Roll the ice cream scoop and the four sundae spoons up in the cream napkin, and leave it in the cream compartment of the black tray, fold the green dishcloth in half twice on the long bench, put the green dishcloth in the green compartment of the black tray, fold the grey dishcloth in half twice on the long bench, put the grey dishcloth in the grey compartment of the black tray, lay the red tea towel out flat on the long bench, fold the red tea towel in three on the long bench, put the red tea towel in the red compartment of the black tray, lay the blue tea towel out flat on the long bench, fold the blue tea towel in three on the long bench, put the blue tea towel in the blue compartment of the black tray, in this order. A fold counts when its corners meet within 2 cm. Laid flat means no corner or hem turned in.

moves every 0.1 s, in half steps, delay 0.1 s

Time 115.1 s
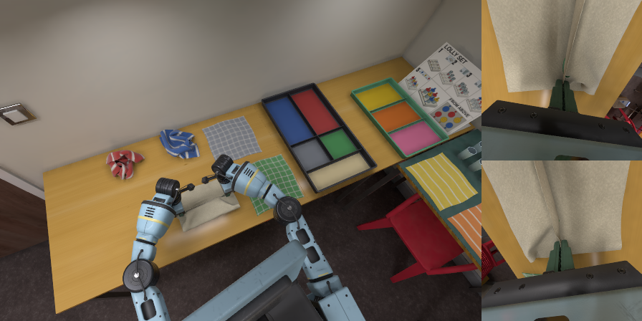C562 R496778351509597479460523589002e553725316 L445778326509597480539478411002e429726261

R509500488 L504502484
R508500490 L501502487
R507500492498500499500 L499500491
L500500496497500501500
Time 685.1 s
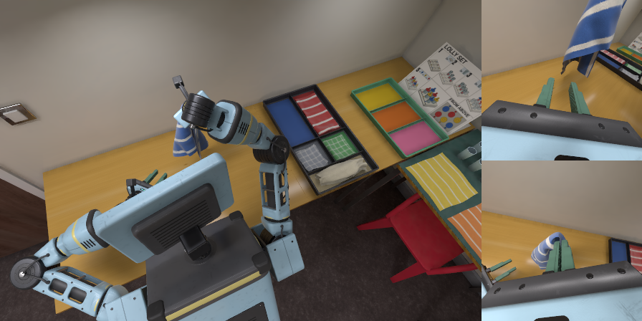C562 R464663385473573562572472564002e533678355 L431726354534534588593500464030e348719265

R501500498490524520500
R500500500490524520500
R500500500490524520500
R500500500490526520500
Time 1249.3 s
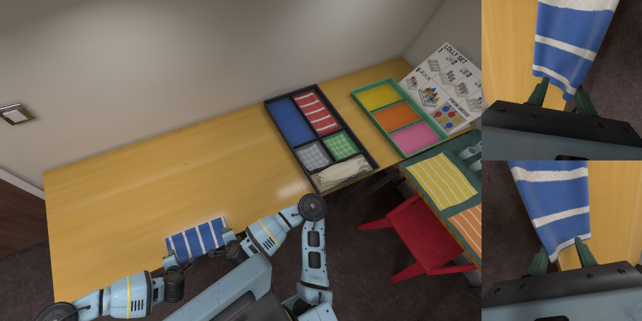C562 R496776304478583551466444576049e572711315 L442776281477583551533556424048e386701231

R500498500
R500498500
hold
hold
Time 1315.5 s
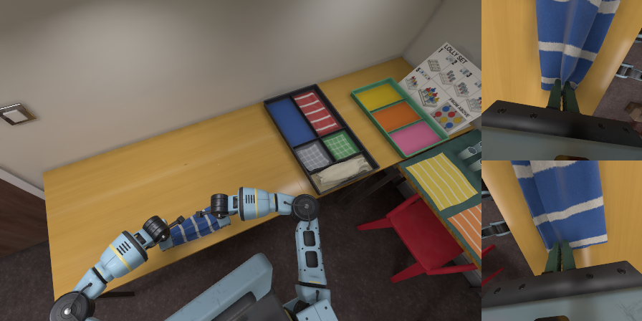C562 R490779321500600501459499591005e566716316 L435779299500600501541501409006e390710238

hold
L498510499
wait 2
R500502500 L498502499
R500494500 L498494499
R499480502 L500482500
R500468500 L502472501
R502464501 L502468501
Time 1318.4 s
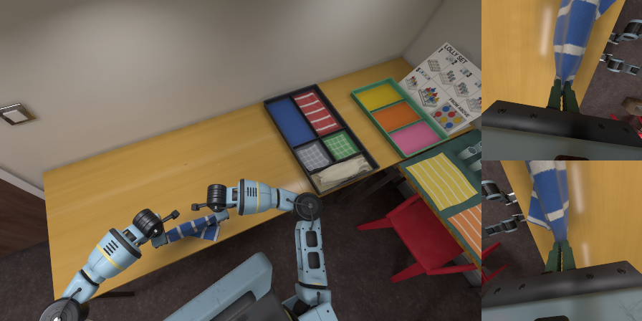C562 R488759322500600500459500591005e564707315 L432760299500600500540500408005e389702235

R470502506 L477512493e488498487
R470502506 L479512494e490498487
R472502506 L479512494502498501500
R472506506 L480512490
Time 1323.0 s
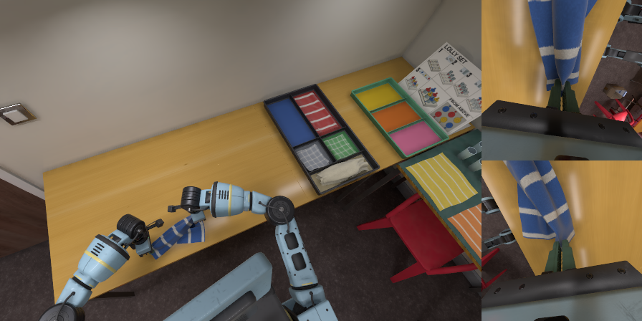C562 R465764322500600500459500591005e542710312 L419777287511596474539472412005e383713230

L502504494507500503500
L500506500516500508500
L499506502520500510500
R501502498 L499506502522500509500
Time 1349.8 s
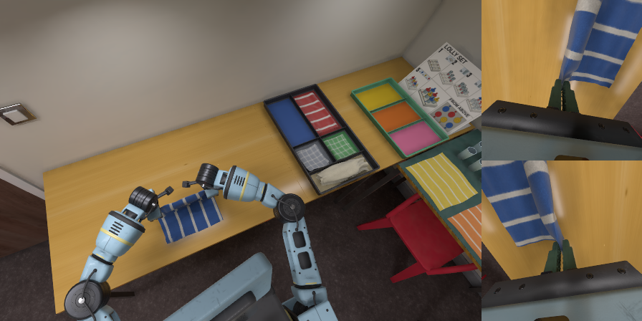C562 R475758350495599513460486590006e550709314 L423758326494599513540514410004e401707247

R488524532 L488522532
R488526532 L488524532
R487526534 L488524532
R487524534500500500500 L486524531
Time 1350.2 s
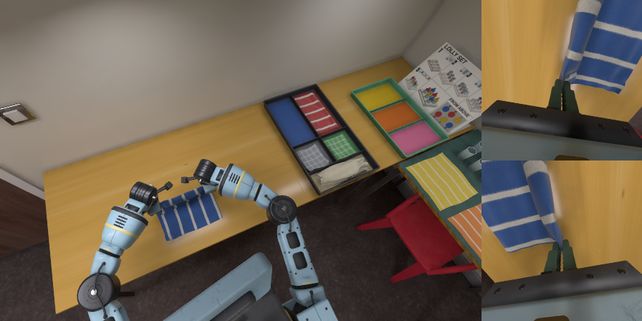C562 R472763356494599513460486590006e543713313 L420763333494599513540514409004e406711251

R486522531 L486522531
R489516524 L488518525
R493512517 L491514518
R496506509 L495506509
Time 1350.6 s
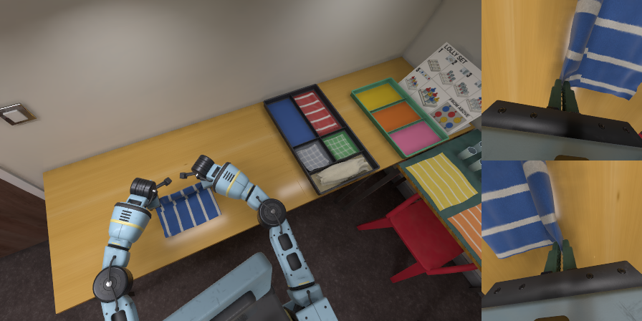C562 R470768363494599513460486590006e535716311 L417768339494599513540514409004e413715256

L499502504
R500500500
hold
hold
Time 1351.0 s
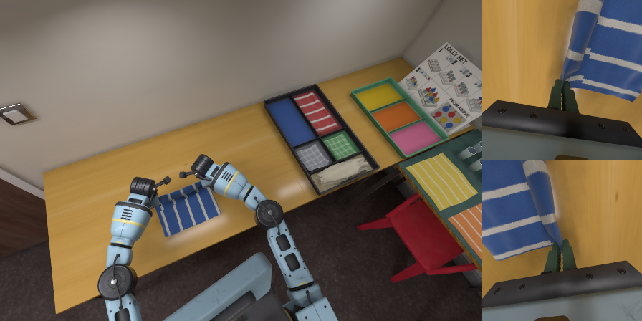C562 R469769364494599513460486590006e534717310 L417769341494599513540514410004e415716257

R502488494 L503490493
R504476489 L506478485
R507462481 L508462479
R510456474 L511452476
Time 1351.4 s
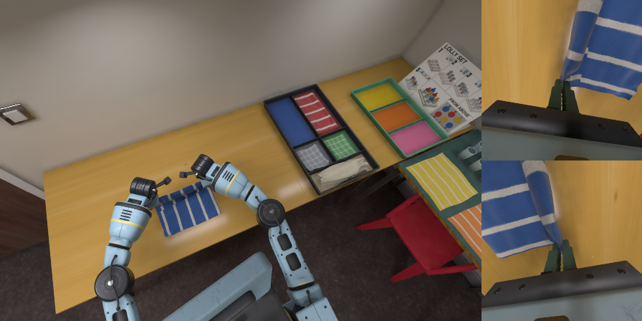C562 R470766363494599513460486590006e535715311 L417767339494599513540514410004e413714255

R513450473 L515450473
R513450471 L513450471498500499500
R512450470 L513452471
R512452470 L515454472
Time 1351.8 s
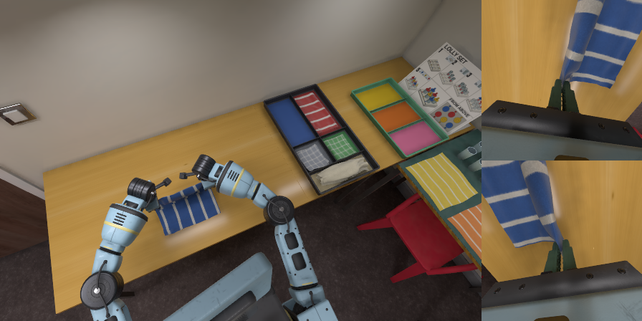C562 R472756357494599513460485590006e542709312 L420756333494599513540514410004e407708251

R515454467 L515456467e481464478
R518458464500500500500 L514458465
R517460462502500501500 L514460463502500501500
R517462462 L515462461
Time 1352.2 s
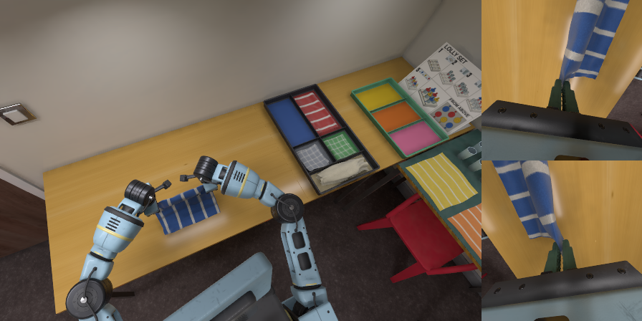C562 R475746350494599514460485590006e549704312 L423746327494599513540514410004e403701247

R517462462502500501500e529472496 L515462461502500501500
R515464461 L517464462502500501500
R516464459502500501500 L518466460502500501500
R517462457 L519462462502500501500
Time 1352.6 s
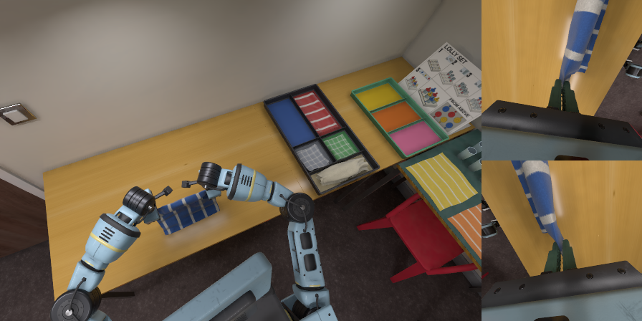C562 R479738341494599515460483590006e555699312 L427739318493599515540516410004e398696241

R519464458502500501500 L519464462502500501500
R518464460 L520466460502500501500e490474477
R517464462502500501500 L520466460502500501500e490472475
R517466462504500501500 L520468460502500501500
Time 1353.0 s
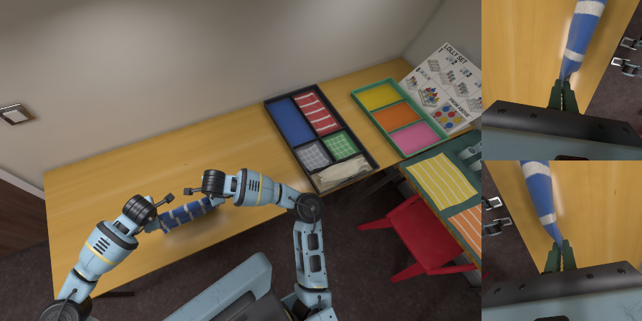C562 R483730332493598517460481590006e561694311 L431731310492598517540518410004e395691236

R518470460 L519470458502500501500
R519472456 L517474455502500501500
R521478452502500501500 L519478452502500501500
R521486450 L522482449502500501500
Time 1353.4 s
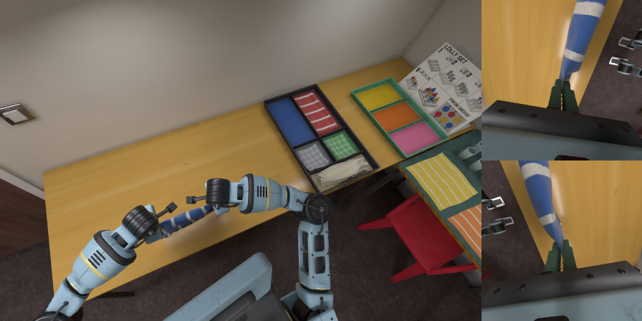C562 R487723323492598519460479589006e565690310 L435724300491598519540521410004e393687231

R521490450 L522486449502500501500
R523490451502500501500 L520488450
R523490451e525486490 L523488451
R524492449e523484490 L525490452502500501500e497482480
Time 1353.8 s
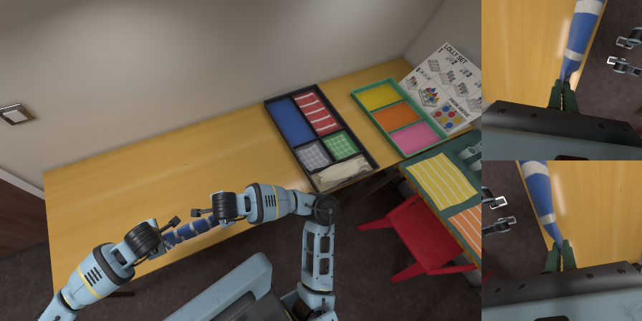C562 R492720312491597521461477589006e570688308 L440721289491598520539522411004e390684226

R524492449500498500500 L524492449
R524492449502498501500 L522494449502500501500
R523504453 L521506452
R518518460 L520520460
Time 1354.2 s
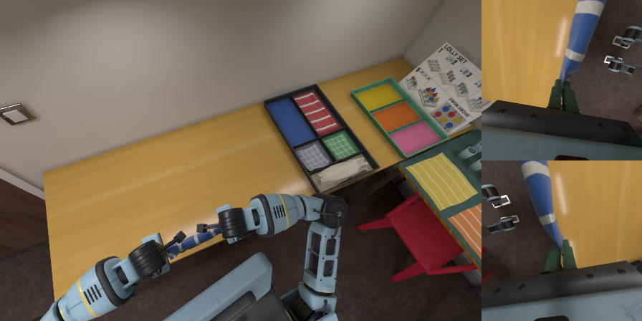C562 R497719301491597522460476588006e575685306 L445719278490597522539524411004e389681221

R512538470 L515536473
R507548483 L508544484
R503534493 L503530493
L501510498
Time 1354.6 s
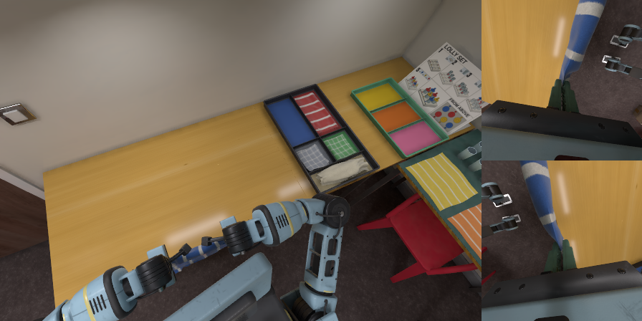C562 R500726295491597522460476588006e577687307 L448726272490597522539524411004e388683221

hold
hold
hold
hold
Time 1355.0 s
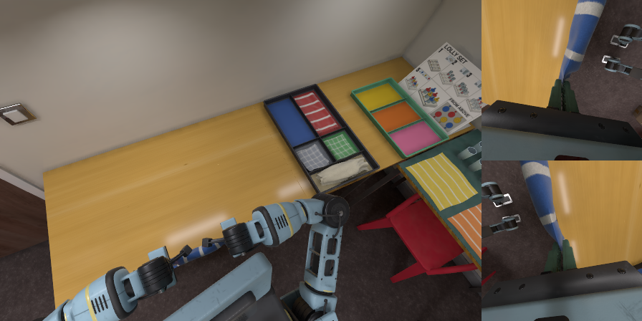C562 R500727294491597522460476588006e577688307 L448727271490597521539524411004e388683221

R497524501501500503500 L498524499502500501500e496504499
R495548502 L497548501e493512502
R497546503 L497546501
R498532506 L497532501
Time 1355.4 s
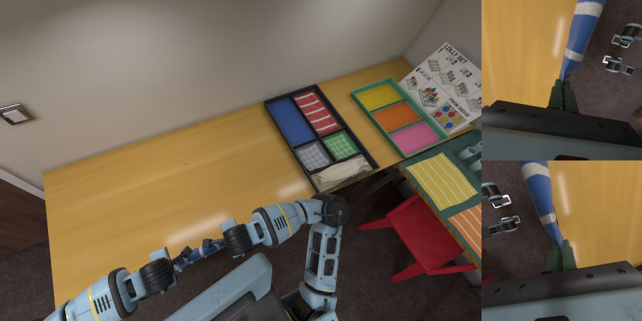C562 R500732294490597522460475588006e577690308 L448732271490597522539524411004e387685221

R498518510 L495520507
R494512515498500499500 L492514514
R489510522 L491512522498498499500
R487514527496500499500e492504503 L491516529496498499500
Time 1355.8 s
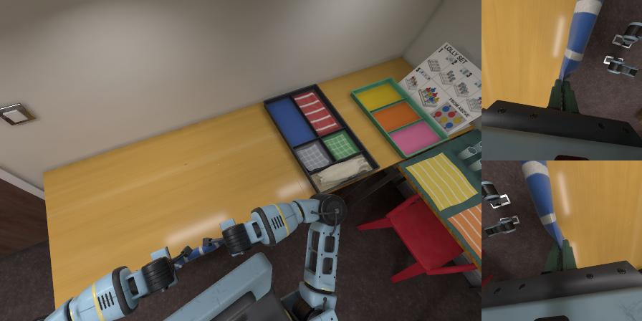C562 R499737297490597522460476589006e577693310 L447737273490597522539524411004e386687222

R486516531e492506503 L490516531496500499500
R488516530498500499500 L488516530
R489516528498500499500 L486518531498500499500
R487514529498500499500 L485516533498500499500
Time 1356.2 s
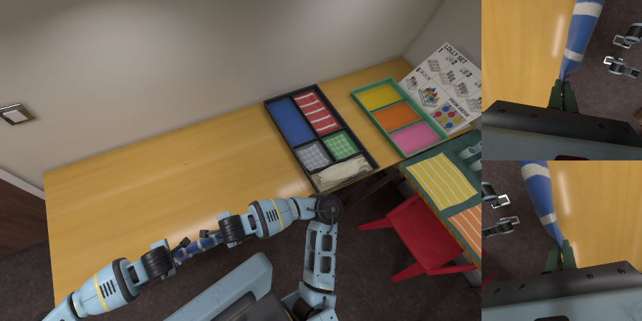C562 R496741303491598519460479589006e575695311 L445741279491598519540521411004e386690225

R486518531498500499500 L485518533498500499500
R488518532498500499500 L486520531498500499500
R488520530498500499500 L486520531498500499500
R488520532 L484518530498500499500
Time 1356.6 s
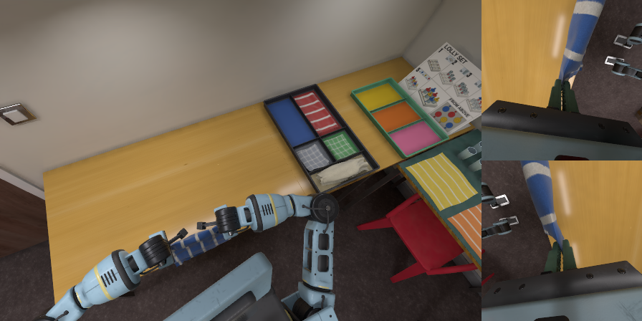C562 R493744309492598518460481590006e573698312 L442745286492598517540519410004e386694228

R488520532498500499500 L487518529
R488520532 L488520530498500499500
R488520532498500499500 L487522529498500499500
R488520530 L487522529498500499500
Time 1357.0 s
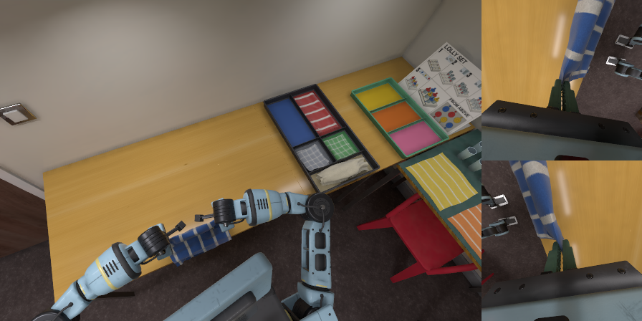C562 R490748316493598516460482590006e571701313 L439749293492598516540517410004e387697230

R487522527498500499500 L487522527
R485522527498500499500 L489520528499500497500
R485522527 L491520529
R485524527498500499500 L491522529498500499500e511508515
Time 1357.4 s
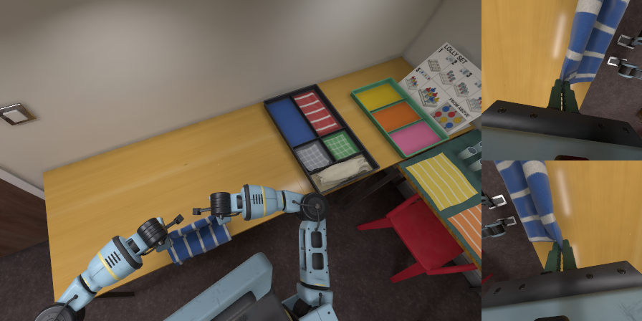C562 R488753322493599514460484590006e568705314 L436754299493599514540516410004e388700233

R487524527e484508502 L489524528e511508515
R489526528498500499500 L487524529498500499500e509512514
R489522528 L485522527
R490526526498500499500 L484524524498500499500
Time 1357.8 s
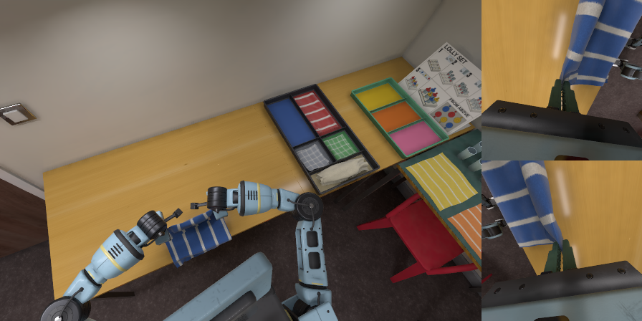C562 R485758328494599513460486590006e565707315 L433759305494599513540514410004e390703236

R488522525498500499500 L486520525
R488524525498500499500 L488520525498500499500
R488526525498500499500 L490522526498500499500
R486526525 L490524526
